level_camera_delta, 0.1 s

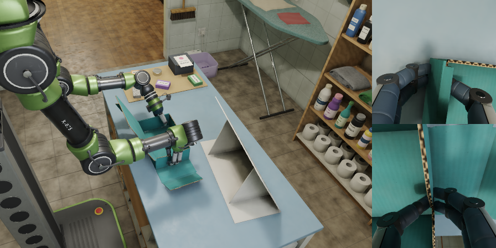R -9 992 813, -17 98 -9, 46 0 -89, 0, tips 0 -9 143, 12 5 145, -12 4 145. L -50 1000 1049, 33 94 0, 45 -16 -88, 3, tips 0 8 142, 12 -11 145, -12 -14 147. Base. Camera 1025, 4 69 72, 100 -6 0

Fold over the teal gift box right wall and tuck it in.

R500503500500500500500t500525485i500478488m500477487 L501500500480505519497t500477486i500520492m500528486 B500500500
